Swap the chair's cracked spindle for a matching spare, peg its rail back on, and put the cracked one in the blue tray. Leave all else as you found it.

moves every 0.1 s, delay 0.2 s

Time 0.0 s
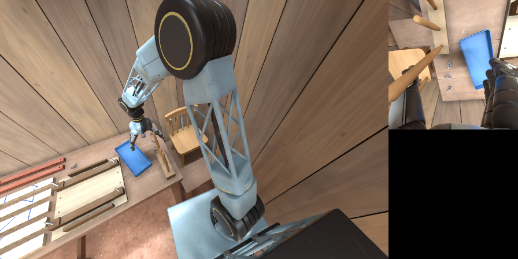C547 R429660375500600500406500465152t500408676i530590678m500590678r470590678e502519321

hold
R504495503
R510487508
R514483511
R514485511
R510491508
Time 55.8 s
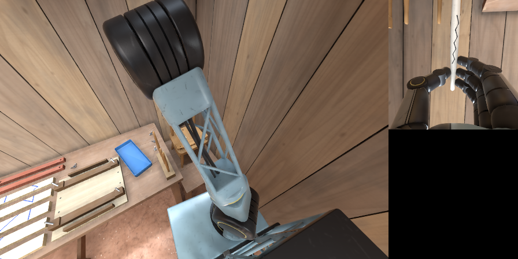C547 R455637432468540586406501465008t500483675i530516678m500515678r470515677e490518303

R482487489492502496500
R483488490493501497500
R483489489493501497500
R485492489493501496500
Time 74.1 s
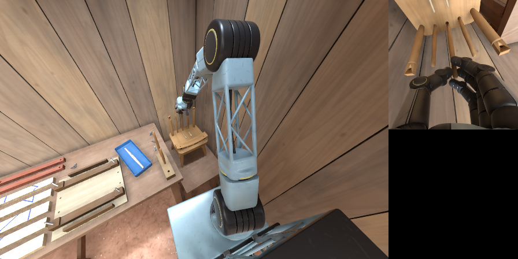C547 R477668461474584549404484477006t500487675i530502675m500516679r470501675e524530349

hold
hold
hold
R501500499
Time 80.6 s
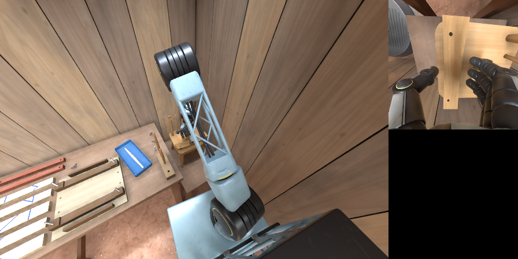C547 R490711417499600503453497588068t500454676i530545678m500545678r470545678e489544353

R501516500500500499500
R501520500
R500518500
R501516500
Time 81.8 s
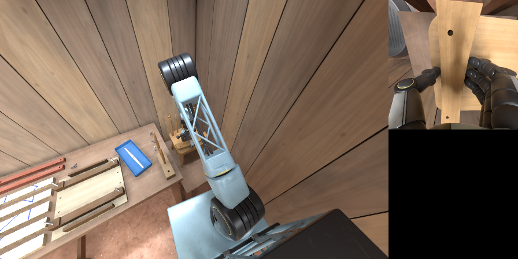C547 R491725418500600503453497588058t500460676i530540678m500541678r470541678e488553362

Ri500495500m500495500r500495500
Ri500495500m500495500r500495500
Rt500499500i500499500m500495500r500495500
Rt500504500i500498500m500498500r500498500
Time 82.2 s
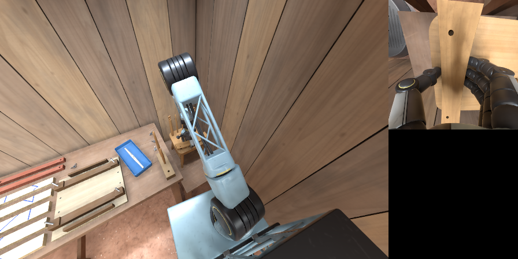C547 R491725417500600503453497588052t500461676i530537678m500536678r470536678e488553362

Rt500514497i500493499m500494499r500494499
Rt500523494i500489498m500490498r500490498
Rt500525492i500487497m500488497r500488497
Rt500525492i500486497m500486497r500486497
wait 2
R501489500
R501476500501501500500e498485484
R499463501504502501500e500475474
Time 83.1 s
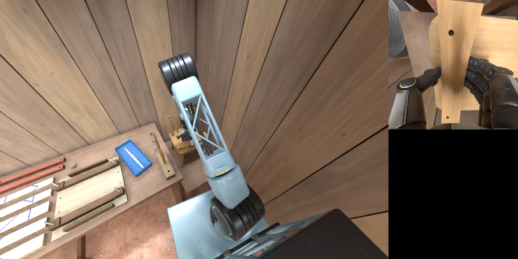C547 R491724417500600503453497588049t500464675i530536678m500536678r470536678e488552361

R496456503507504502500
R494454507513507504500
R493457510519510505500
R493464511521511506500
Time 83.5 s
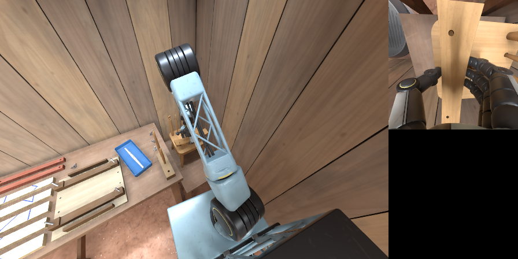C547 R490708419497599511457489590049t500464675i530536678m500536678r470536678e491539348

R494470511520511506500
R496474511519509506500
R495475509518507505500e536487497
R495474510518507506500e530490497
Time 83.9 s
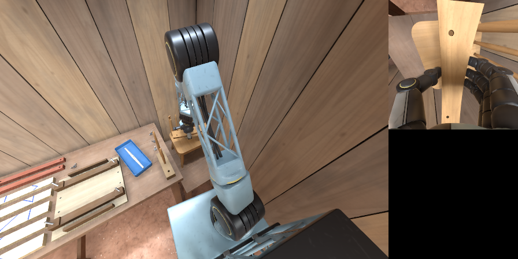C547 R487694424493591540473460588049t500464675i530536678m500536678r470536678e505529342

R493473510520505507500e526493500
R494473512522503508500e523498505
R494473513524500509500
R493475513524498509500
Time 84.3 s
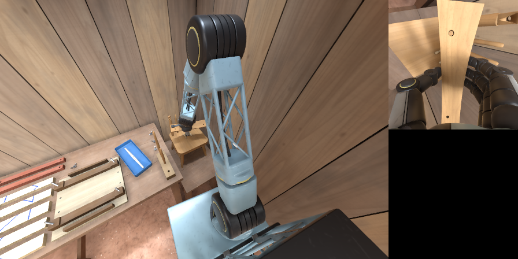C547 R485683429491576564485435575049t500464675i530536678m500536678r470536678e516525341

R492478514524495509500
R492480514525492509500
R493483514525489508500
R493485514524487508500
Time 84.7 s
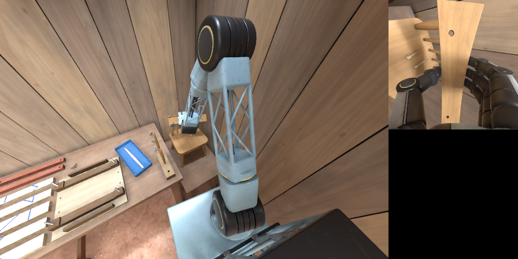C547 R481671436480548585492412547049t500464675i530536678m500536678r470536678e522530349

R493486516523487507500
R493488517521489506500
R492493519517491505500
R491498520513493504500
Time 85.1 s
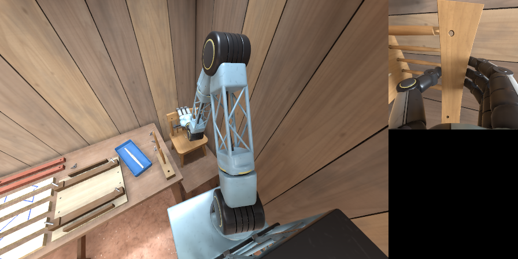C547 R478663442461515591497401515049t500464675i530536678m500536678r470536678e525542363

R491501519509495502500
R491503518505497501500
R491503516
R493503513501500500500
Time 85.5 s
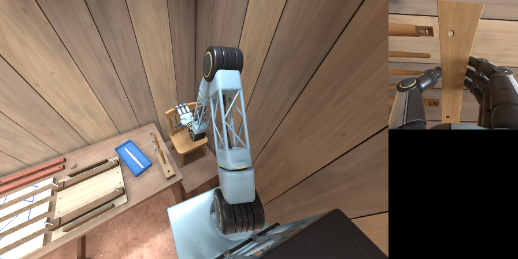C547 R474662449453499588501400499049t500464675i530536678m500536678r470536678e526549370

R496502507
hold
hold
hold
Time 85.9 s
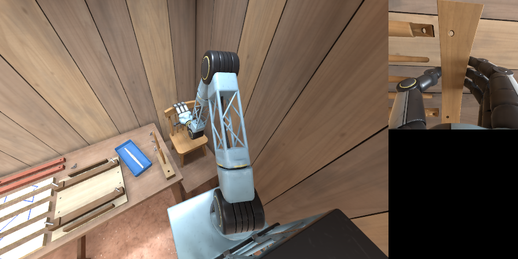C547 R471663455452497588501400497049t500464675i530536678m500536678r470536678e525553373

hold
R500500500
R500501500
R499502500
R499503499
R499503499500501499500
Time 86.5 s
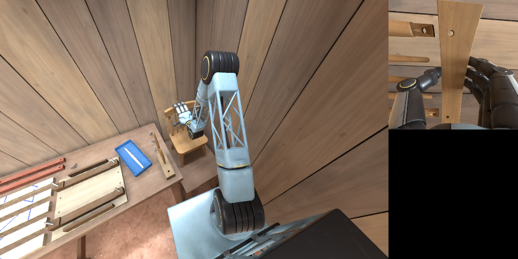C547 R471664455452497588501400497049t500464675i530536678m500536678r470536678e524553374

R499504499
R499505499
R500506500
R501505500
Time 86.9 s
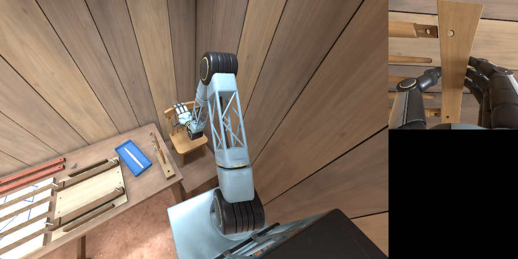C547 R471665455453497588500400497049t500464675i530536678m500536678r470536678e524555375

R501505500
R501505500
R501505500
R500506499
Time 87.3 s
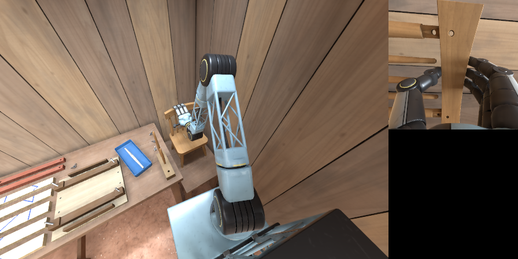C547 R471668455453497588501400497049t500464675i530536678m500536678r470536678e523557376

R500506499
R500506499
R501505499
R501506499
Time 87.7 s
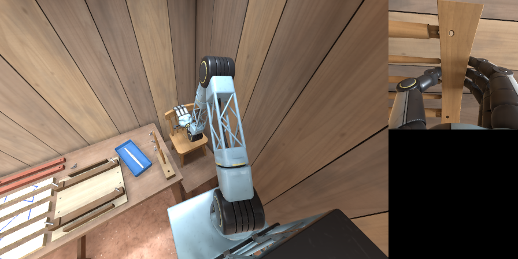C547 R471670455453497588501400497049t500464675i530536678m500536678r470536678e523559378

R500499500
Rt500522493i500484496m500484496r500484496
hold
hold
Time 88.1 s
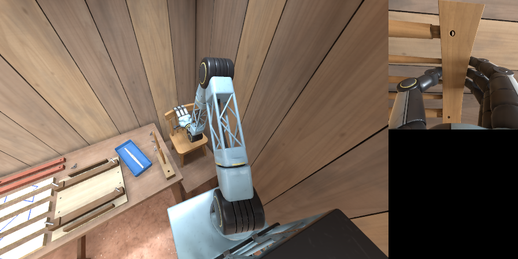C547 R471671455453497588500400497049t500465675i530537678m500537678r470537678e523559378

hold
hold
R501500499
R501502499
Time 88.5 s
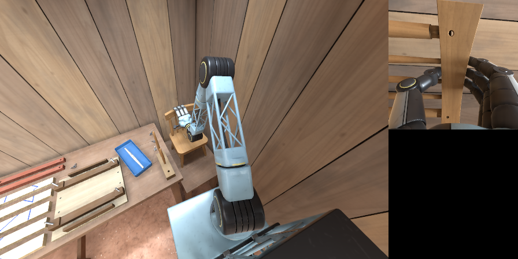C547 R471670455453497588500400497049t500464675i530536678m500536678r470536678e523559378

R501503499
R501504499
R501504499
R500504499
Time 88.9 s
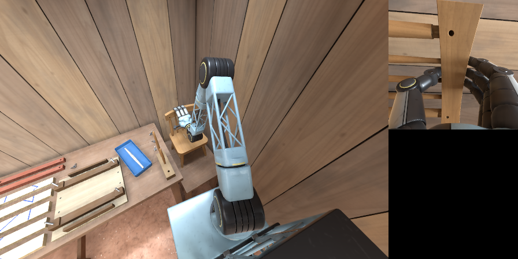C547 R471672455453497588501400497049t500464675i530536678m500536678r470535678e523560379

R500504499
R501504499
R501504499
hold
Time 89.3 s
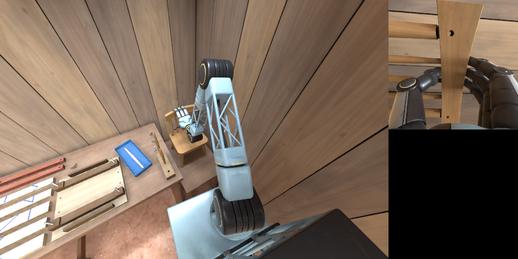C547 R471673455453497588500400497049t500464675i530536678m500536678r470535678e523562380

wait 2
R501500499
R501501499
R501502499
R501503499
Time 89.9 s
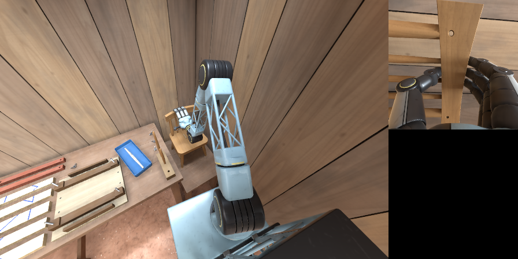C547 R471674455453497588500400497049t500464675i530536678m500536678r470536678e522563380

R501503499499500500500
R500500500500500500500
hold
hold
hold
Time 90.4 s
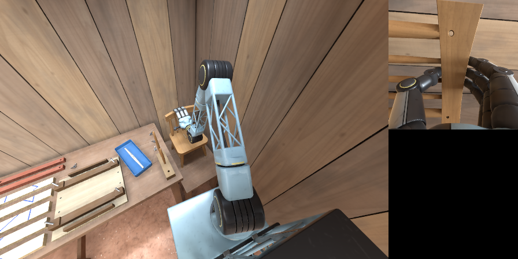C547 R471674455453497588501400497049t500464675i530536678m500536678r470536678e522563380

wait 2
Rt500519495i500492499m500487497r500493499
Rt500510500i500501502m500496501r500502502
Rt500489507i500536504m500512504r500536504
Rt500460506i500561496m500534504r500562496
R500499500t500447500i500572484m500549499r500572484
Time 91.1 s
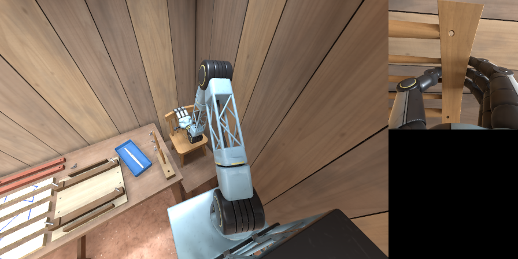C547 R471675455453497588501400497052t500463677i530543681m500539680r470543681e522563380

Rt500454495i500551480m500542496r500552480
Ri500525486m500525495r500525486
Rt500487496i500515489r500515489
Rt500495498i500511491r500510492
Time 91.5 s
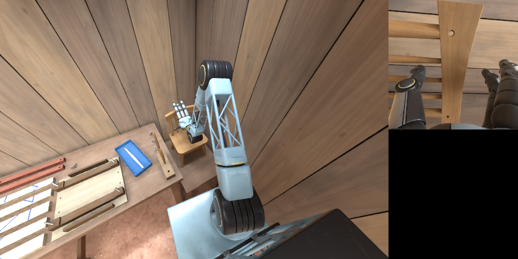C547 R471674455453497588501400497151t500413678i530614665m500587679r470615665e522563380

R501500498499500500500t500497499
R506500489
R512501479499500499500t500500499i500502498m500498500
R517505471498499493500t500505500m500495500
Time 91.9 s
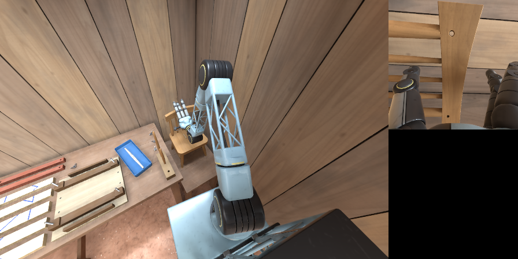C547 R472674453453498588501400498152t500408676i530622660m500590678r470624658e523562380

R519509467497499486500t500508500m500492500
R517511471495499479500t500510500m500490500
R513512478493498475500t500510499m500490499
R510513483492498473500t500509499m500489499
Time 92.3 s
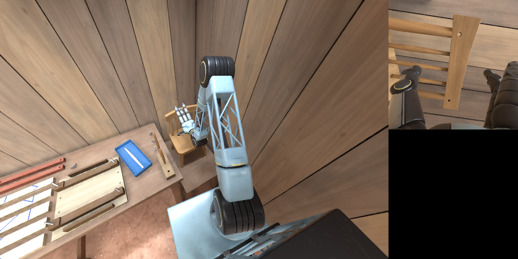C547 R479678440453511588482402502143t500415677i530621660m500582678r470624657e522555375

R510514485492497472500t500507500m500489500
R509514486491496472500t500506500m500489500
R509515487491495473500t500506500m500489501
R507516488491493473500t500507499m500489500
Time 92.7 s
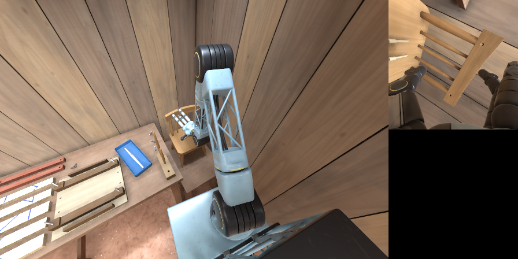C547 R483685433458538582445417511120t500425676i530621660m500568678r470624657e515543363

R506517490490492473500t500508499m500489500
R505516492490491474500t500508500m500489500
R504516493489490476500t500509500m500488500
R503518496488488477500t500509500m500488495
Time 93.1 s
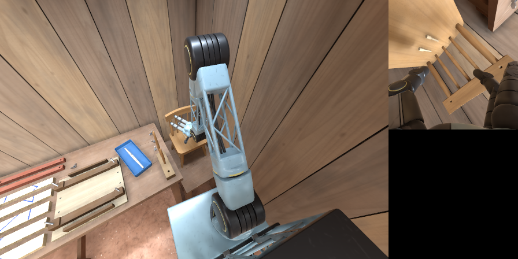C547 R486692429467560573419442511101t500432676i530621660m500557678r470624657e510538355

R502519499487487477500t500509500m500488490
R500520500486486478500t500509500m500489486
R499520502485485480500t500510500m500490486
R498520504484484483500t500510499m500490491
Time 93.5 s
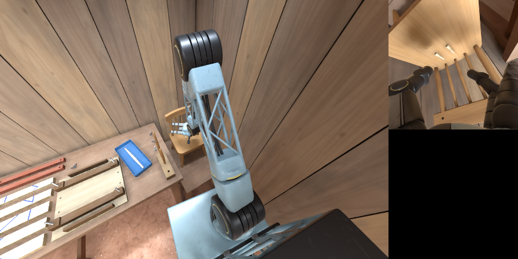C547 R488701427480582553403477499074t500442676i530621660m500539669r470624657e502536350

R498520507485485485500t500510495m500490496
R498518509486486488500t500510490m500490499
R496516510486486491500t500511486m500495500e536519532
R497515511486487493500t500510486m500495500e531523531
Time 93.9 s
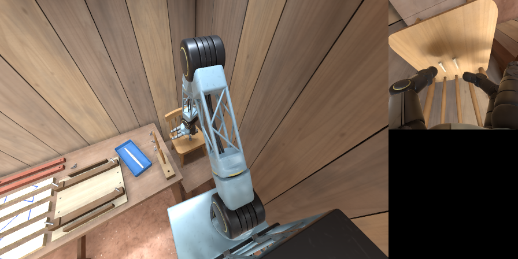C547 R487710429491595531402498479049t500454672i530621660m500527660r470624657e510541359

R493517511486486494500t500510490m500497500e529529534
R493519512485485494500t500508495e528535536
R495516512487487495500t500507499
R496511509491491497500t500506501
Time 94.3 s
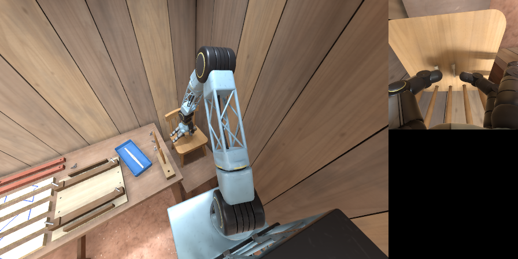C547 R485717433498600509409502459032t500467657i530621660m500523660r470624657e522552373

R497504504495496499500t500506501
Rt500503499m500495498r500499500
R500500501t500501500m500499500r500500499
Rt500503500
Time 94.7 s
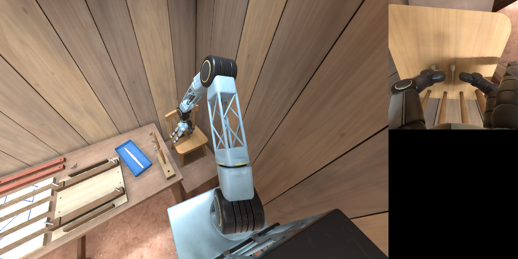C547 R484720435500600500413500451026t500473658i530621660m500522660r470624657e525559378

Rt500503499i500502498m500496498r500502498
Rt500502500i500505496m500502500r500503497
Rr500503497
Ri500504496r500503497
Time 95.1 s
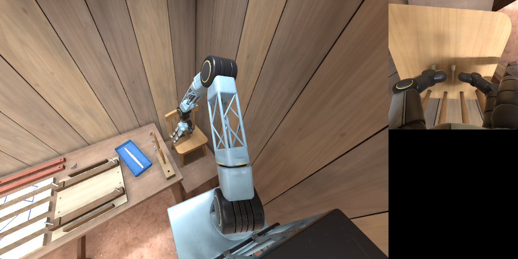C547 R484720436500600500413500451020t500475657i530621660m500519659r470620662e525559378

Ri500501499r500506495
hold
R500501500
R500508500501499500500
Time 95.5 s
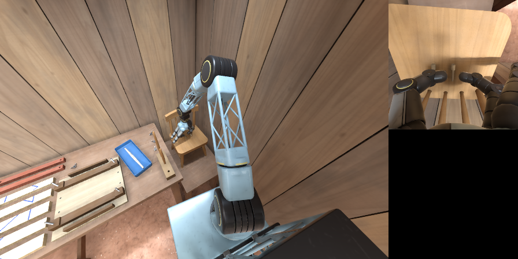C547 R484720436500600500413500451023t500475658i530625656m500522660r470621660e525559378

R500515500
R501517500
R502515500
R501512500
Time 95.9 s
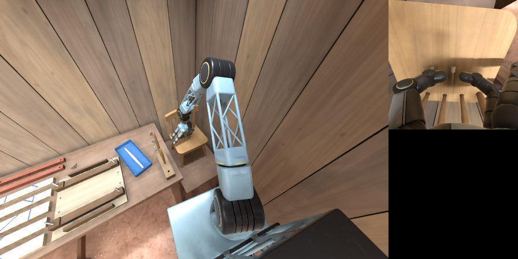C547 R484725436500600500413500451023t500475658i530625657m500522660r470624657e524562380

R500511500
R500507500
hold
R500502500t500503501m500498501
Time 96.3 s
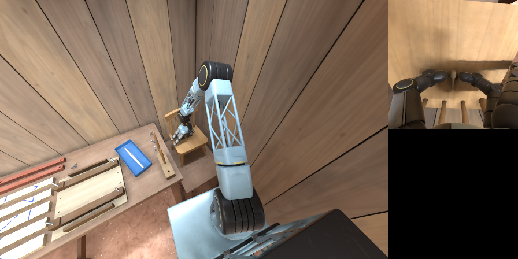C547 R484729436500600501413500451023t500476657i530625657m500522660r470624657e522565382

Rt500505501m500496501
Rm500495500
Rt500504500m500495500
Rt500503500m500495500
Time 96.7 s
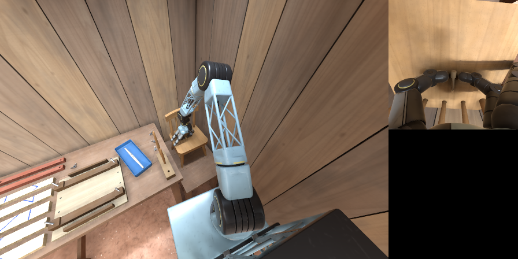C547 R484729436500600501413501451018t500479658i530625657m500520660r470624657e522565382

Rt500503500m500495500
Rt500503500m500495500
Rt500504500m500495500
Rt500500499m500499499
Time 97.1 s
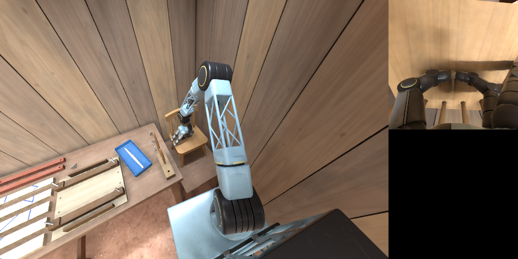C547 R484730436500600501413500451008t500483658i530625657m500514660r470624657e523565382

Rt500501498i500497503m500496497r500498501
Rt500503497i500493506m500493495r500494505
Ri500493506r500492506
Rt500504498i500492506m500494497r500492506
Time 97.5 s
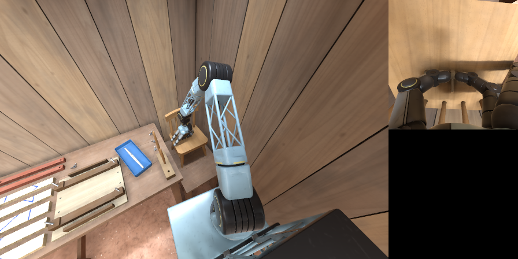C547 R484730436500600501413500451006t500483657i530623659m500512659r470622659e523565382

R500498500t500503499i500492506m500496499r500492506
R501492501i500492506r500492506
R501485501t500504499i500492506m500494498r500492505
R499478499t500505498i500492505m500493497r500492505
